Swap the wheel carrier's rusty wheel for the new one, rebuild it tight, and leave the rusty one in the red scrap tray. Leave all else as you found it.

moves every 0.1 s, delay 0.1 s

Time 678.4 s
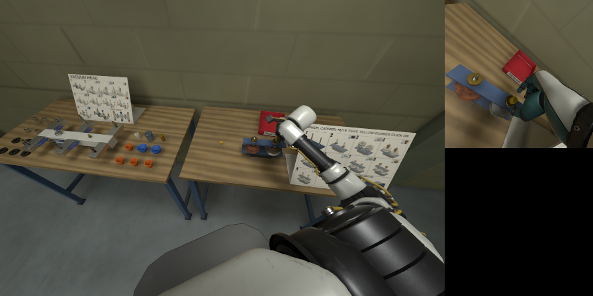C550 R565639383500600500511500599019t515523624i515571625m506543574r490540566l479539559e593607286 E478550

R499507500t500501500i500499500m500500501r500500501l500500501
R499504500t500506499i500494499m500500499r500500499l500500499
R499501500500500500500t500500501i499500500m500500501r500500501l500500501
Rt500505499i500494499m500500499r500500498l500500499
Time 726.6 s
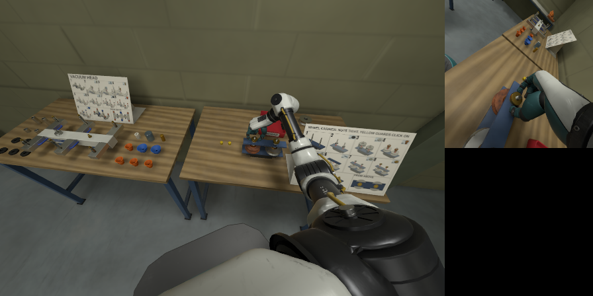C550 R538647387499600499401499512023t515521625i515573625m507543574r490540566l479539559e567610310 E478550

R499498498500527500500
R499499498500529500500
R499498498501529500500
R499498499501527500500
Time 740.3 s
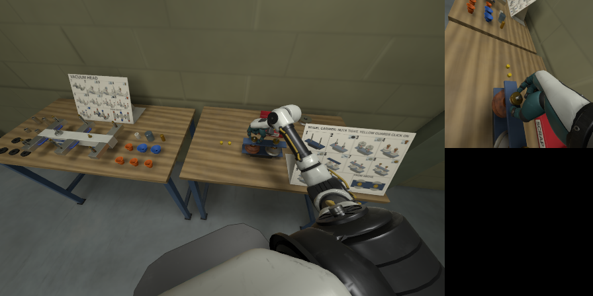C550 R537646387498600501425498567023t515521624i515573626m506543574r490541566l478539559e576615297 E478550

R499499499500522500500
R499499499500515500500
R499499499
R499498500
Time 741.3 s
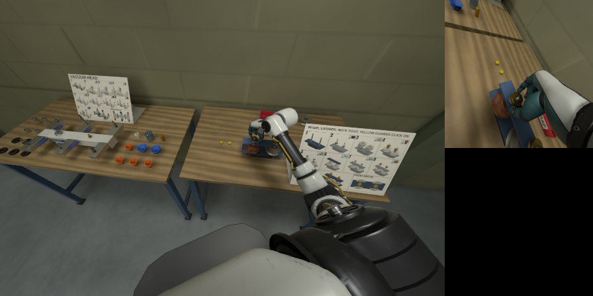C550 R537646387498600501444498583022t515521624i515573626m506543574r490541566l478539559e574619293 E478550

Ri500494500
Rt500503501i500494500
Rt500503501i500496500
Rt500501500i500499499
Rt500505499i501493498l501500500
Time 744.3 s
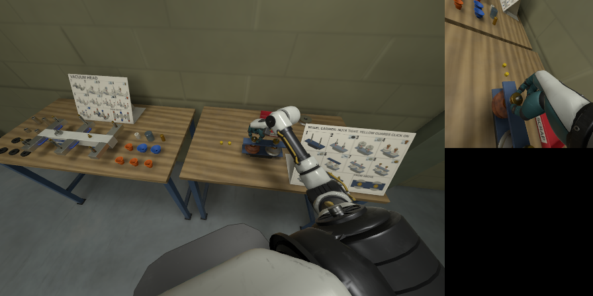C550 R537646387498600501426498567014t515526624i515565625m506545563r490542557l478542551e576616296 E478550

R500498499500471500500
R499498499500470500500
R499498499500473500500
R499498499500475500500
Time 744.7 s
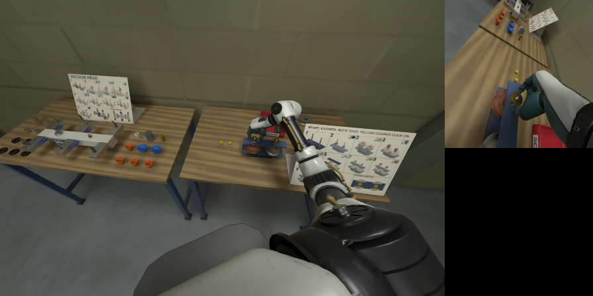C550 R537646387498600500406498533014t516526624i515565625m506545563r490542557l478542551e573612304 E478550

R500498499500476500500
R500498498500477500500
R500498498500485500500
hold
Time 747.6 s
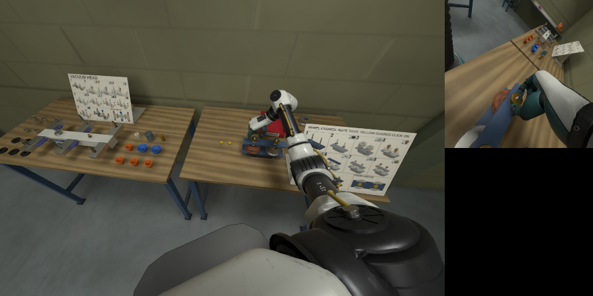C550 R537646386498600499400498494014t515526624i516565625m506545563r490543556l478542551e564608313 E478550

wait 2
Rt501508498i501491498
Rt500501500i500499500
Rt500498500i500502500
Rt500496500i500504500
Rt500495500i500506500m500499502r500499502l500499501
Rm500499506r500498504l501498503
Rt500499500r500499503l501498505
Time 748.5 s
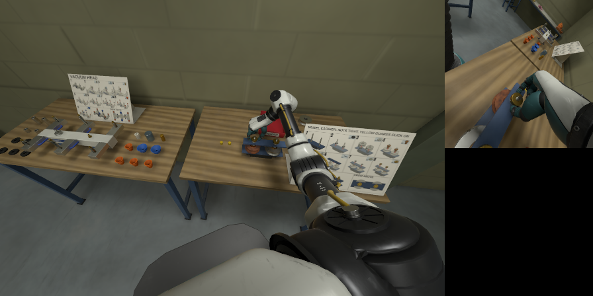C550 R537646386498600499400498494020t515522624i515570625m507544564r490543556l478541551e564608313 E478550

Rm500500506r500499506
Rm500500505
Rm500500504r500499505l500500502
Rm500500503r500500502
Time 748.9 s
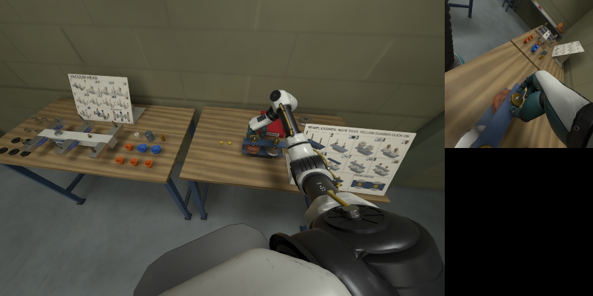C550 R537646386498600499400498494022t515521624i515573626m507543572r490541563l479539556e564608313 E478550

Rr500500502l500500502
hold
Rl500500502
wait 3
R500498499500504500500
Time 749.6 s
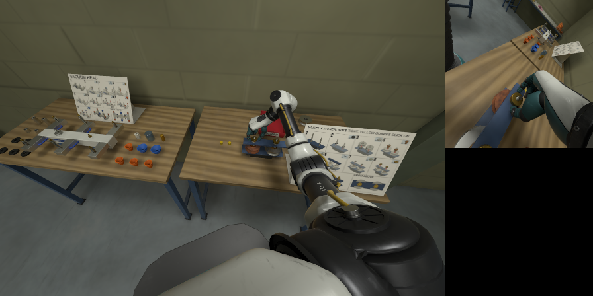C550 R537646386498600499400498494022t515521624i515573626m507543574r490540566l478539560e564608313 E478550

R500498499500513500500
R500498498500521500500
R500498498500523500500
R500498498500524500500
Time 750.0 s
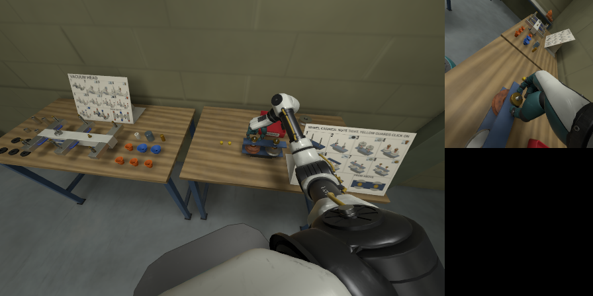C550 R537646386498600499401498510022t515521624i515573626m507543574r490540566l478539560e568610309 E478550

R499498499501527500500
R499499499501529500500
R499499498500528500500
R499498498500526500500
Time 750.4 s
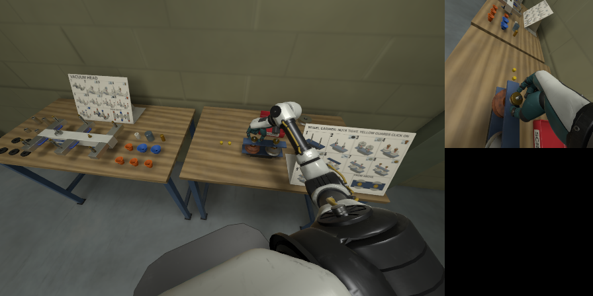C550 R537646386498600500414498551022t515521624i515573626m507543574r490540566l478539560e575613301 E478550

R498498499500524500500
R498499499500523500500
R499499499500523500500
R499498499500522500500
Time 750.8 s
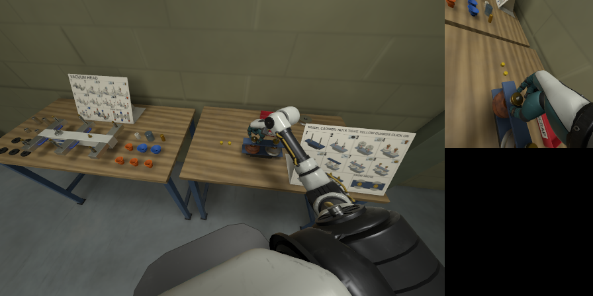C550 R537646386498600501437498577022t515521624i515573626m507543574r490540566l478539560e576617295 E478550

R499499499500521500500
R499499499500520499500
R499498500500519499500
R499498500500519500500
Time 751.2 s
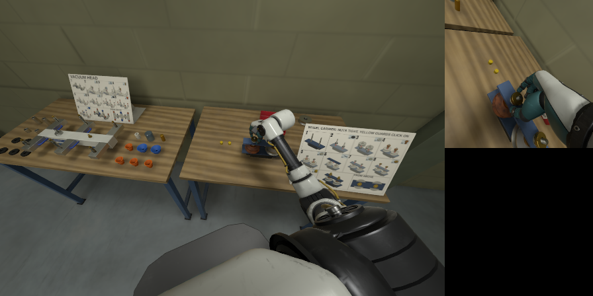C550 R537646386498600501463498593022t515521624i515573626m507543574r490540566l478539560e571622291 E478550

R499499500500520500500
R499499499500520499500
R499498499500520499500
R499498499500520499500
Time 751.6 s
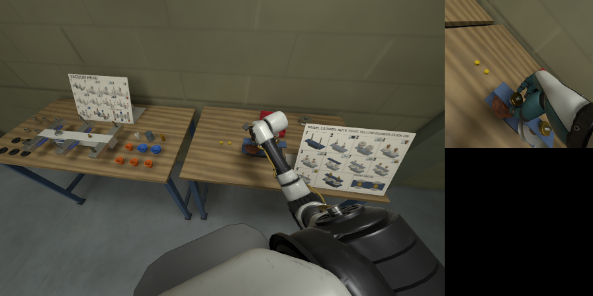C550 R538646387499600501490498600022t515521624i515573626m507543574r490540566l478539560e563626290 E478550

R499499499500521500500
R499499499500522500500
R499499499500523499500
R499499499500523499500
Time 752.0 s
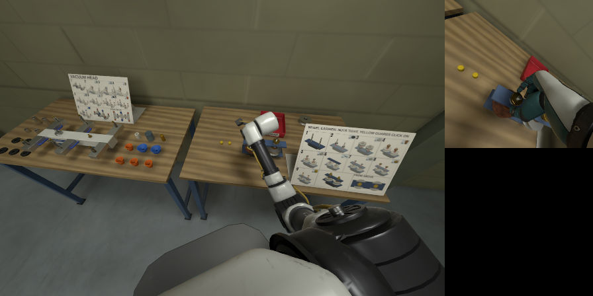C550 R538646387498600502518498598022t515521624i515573626m507543574r490540566l478539560e553629290 E478550

R499498499500521499500
R499498499500513499500
hold
hold
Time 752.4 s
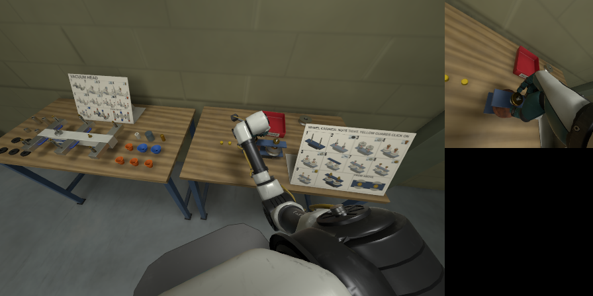C550 R538646387500600502545498590022t515521624i515573626m507543574r490540566l478539560e543630291 E478550

hold
hold
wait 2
Rt500505500i500494500
hold
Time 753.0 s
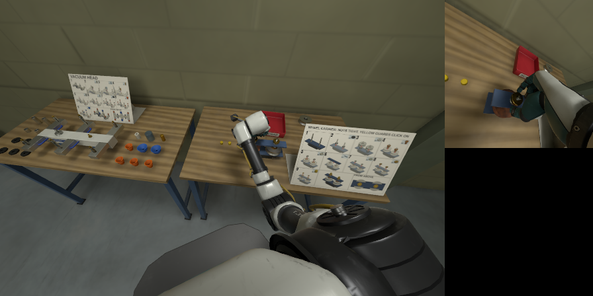C550 R538646387500600502544498590022t515521624i515573626m507543574r490540566l478539560e543630291 E478550

Ri500494500
Rt500504500i500499500
Rt500501500
Rt500504499i500493498m500500499l501500499
Rt501510498i501487497m500500497r500500497l501500497
Rt501514496i502483495
R500498499m500500497r500500497l501500497
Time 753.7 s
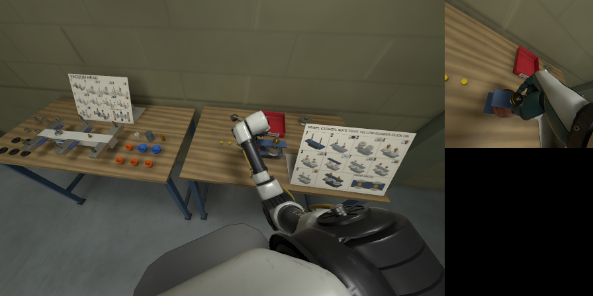C550 R538646387500600502544498590014t515526624i515567625m507543573r490540565l479539558e543630291 E478550

Rm500500497r500500497l500500498
Rm500500497l500500498
Rm500500497r500500497l500500498
Rm500500497r500501497l500501498
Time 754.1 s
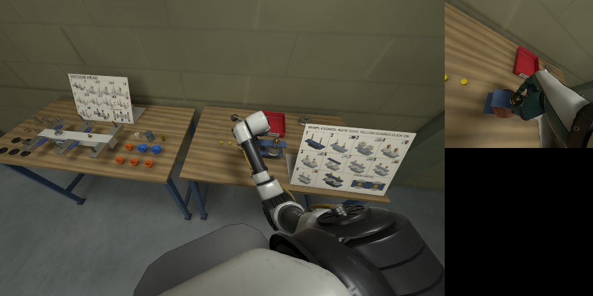C550 R538646387500600502544498590014t515526624i515566625m507543569r490540561l479539555e543630291 E478550

hold
Rm500500497r500501497l500501498
hold
hold
Rm500501498r500501499l500501499
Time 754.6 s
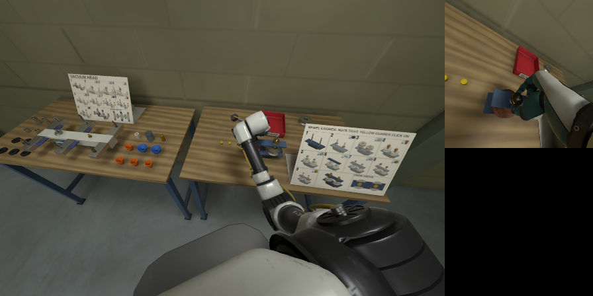C550 R538646387500600502544498590014t515526624i515566625m507543564r490541557l478541552e543630291 E478550

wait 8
R499498498500498500500
R499498498500490500500
R499498499500481500500
R500498499500477500500
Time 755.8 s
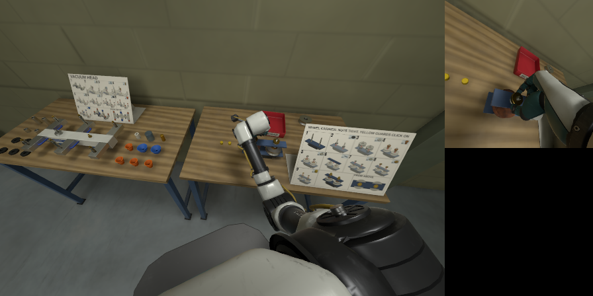C550 R538646387500600502539498592014t516526624i515566625m507544563r490542556l478542551e545630291 E478550

R500498498500477501500
R499498498500477501500
R499498499500478500500
R499498499500479500500
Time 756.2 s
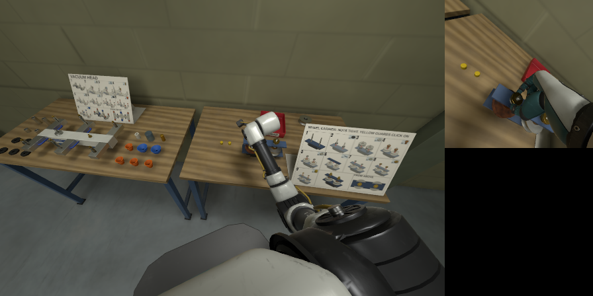C550 R538646387499600501507499600014t516526624i515566625m507544563r490542556l478542551e556629290 E478550

R499498498500480500500
R499498498501480501500
R499498499500480501500
R499498499500480500500
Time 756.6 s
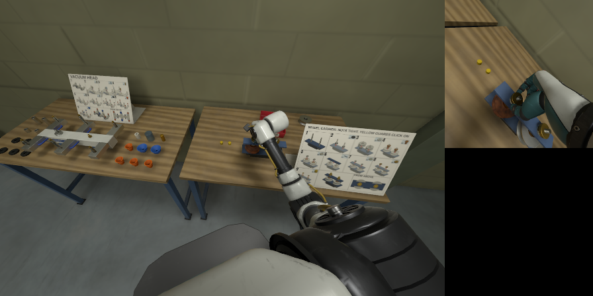C550 R537646387499600501478498598014t516526624i515566625m507544563r490542556l478542551e565625290 E478550

R499498499500480500500
R499498499500479500500
R500498499500479501500
R500498499500480501500
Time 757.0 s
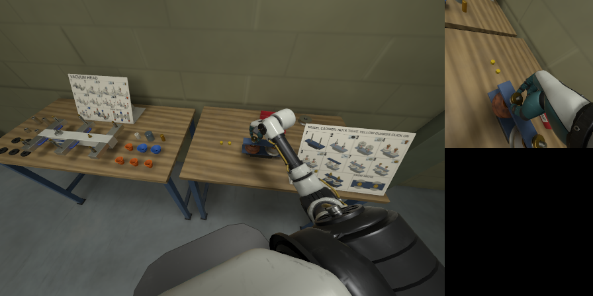C550 R537646387499600501454499589014t515526624i515566625m507544563r490542556l478542551e572621292 E478550

R499498499500480500500
R499498498500476500500
R499498498500471500500
R500498499500469500500
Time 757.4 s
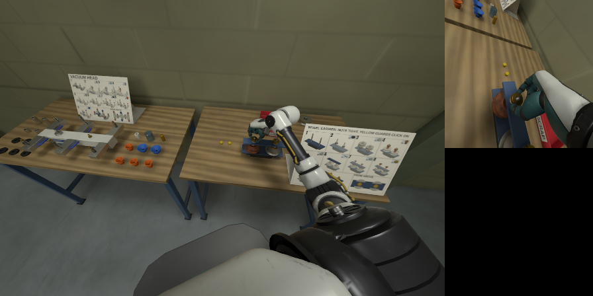C550 R537646386498600500426499567014t515526624i515566625m507544563r490542556l478542551e576616296 E478550

R500498499500469500500
R499498499500471500500
R499498499500474500500
R500498499500475500500
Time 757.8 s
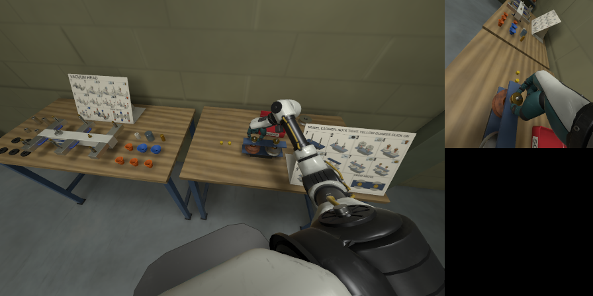C550 R537646386498600500406498535014t516526624i515566625m507544563r490542556l478542551e572612304 E478550

R500498498500476500500
R500498498500479500500
R500498499500488500500
hold
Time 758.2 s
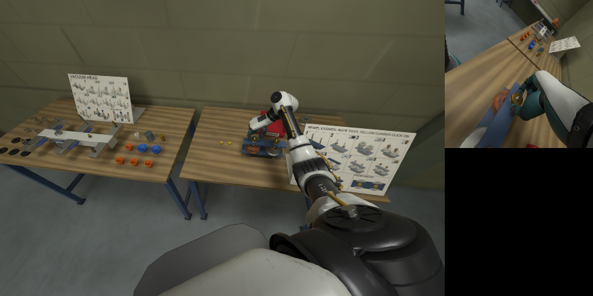C550 R537646386498600499400498497014t516526624i515566625m507544563r490542556l478542551e565608312 E478550

hold
R500498498500500500500
hold
R499497499
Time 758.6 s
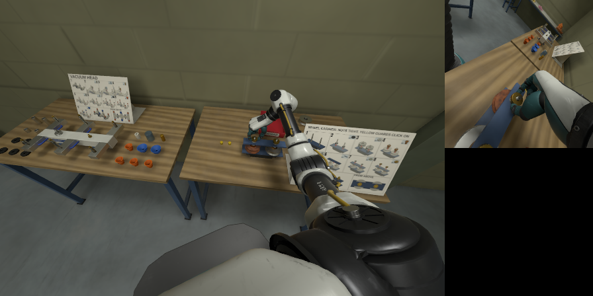C550 R538646386498600499400498493014t516526624i515566625m507544563r490542556l478542551e564607313 E478550

R499496499
hold
R499498498
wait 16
Rt501510498i502490498r500501499
Rt500503500i500497500r500501500
Rt500499500i500501500r500499500
Rt500497500i500503500r500499500
Rt500496500i500504500
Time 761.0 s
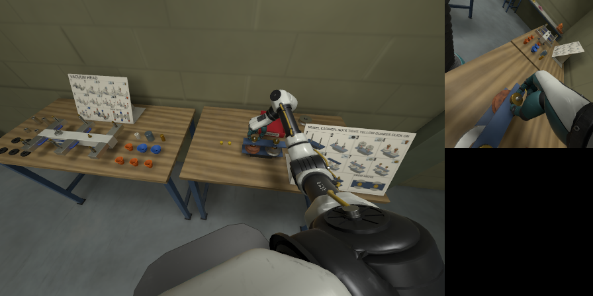C550 R537646386498600499400498493017t515524624i515567625m507544563r490542556l478542551e564608313 E478550

Ri500503500
R500498499t500499500i500503500m500499503r500499502l500499502
Rm500499506r500499506l500499503
Rt500499500i500502500m500500506l501497504
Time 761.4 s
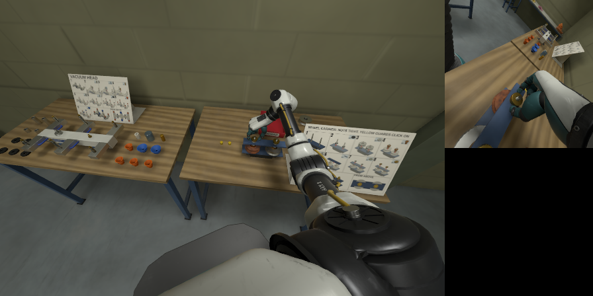C550 R537646386498600499400498493021t515521624i515571625m507544564r490541558l478541552e564607313 E478550

Rt500499500m499500506l501499505
Rm499500506r500500502l500500503
Rm500500502r500500502l500500503
Rm500500502r500500502
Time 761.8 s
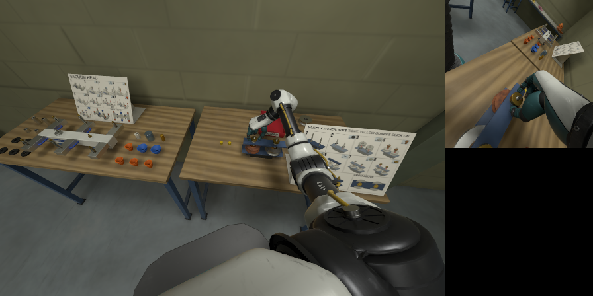C550 R537646386498600499400498493023t515521624i515573625m506543572r490541563l478540557e564607313 E478550

Rm500500502r500500502
Rm500500502r500500502l500500501
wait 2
R499498498500508500500t500493500i500507500
R499498498500516500500t500488500i500512500
R500498498500520500500
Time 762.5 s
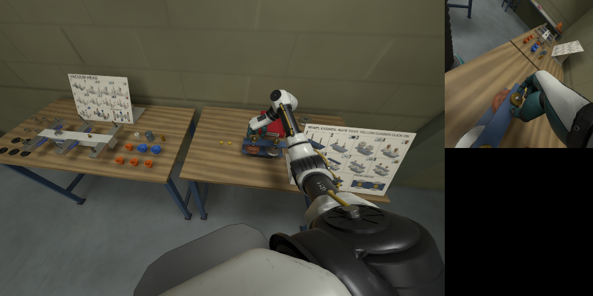C550 R537646386498600499400498497025t515519624i515575626m506543574r490541566l478539559e565608312 E478550

R500498499500520500500
R500498499500520499500
R499498499500520499500t500499500
R499498499500520500500
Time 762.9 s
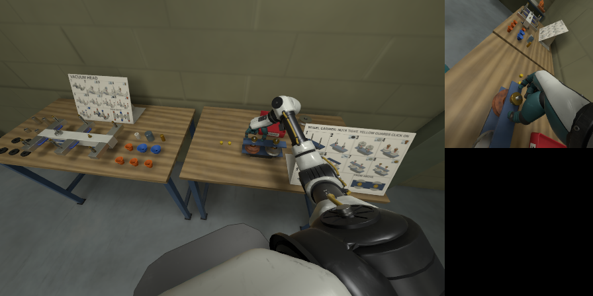C550 R537646386498600499403499526040t515509624i515585625m506543574r490541566l478539559e571611306 E478550

R499498499501520500500
R499498499501520500500
R499498498500520500500
R499498499500520500500
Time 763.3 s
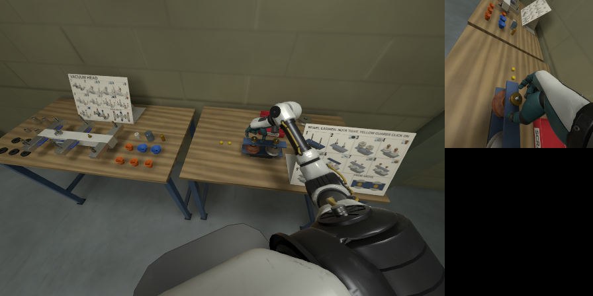C550 R537646387498600500415499553041t515508624i515585625m506543574r490541566l478539559e575614300 E478550

R499499499500520499500
R499499499500520499500
R499498499500520499500
R499498499500520499500
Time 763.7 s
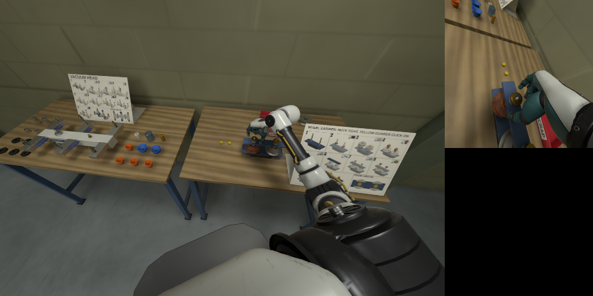C550 R537646387499600500431499572041t515508624i515585625m506543574r490541566l478539559e575617295 E478550

R499499499500520500500
R499499499500519500500
R499499499500520499500
R499498499500520499500
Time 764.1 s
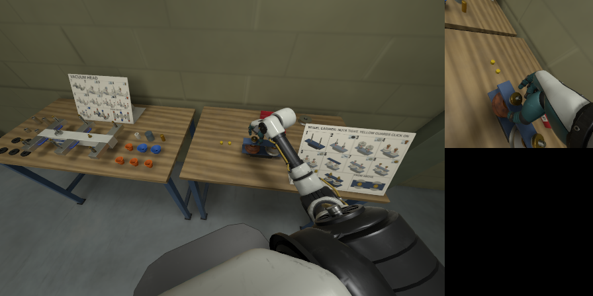C550 R538646387499600500458499591041t515508624i515585625m506543574r490541566l478539559e571621292 E478550

R499498499500520499500
R499498500500520499500
R499498500500520499500
R500498499500520499500
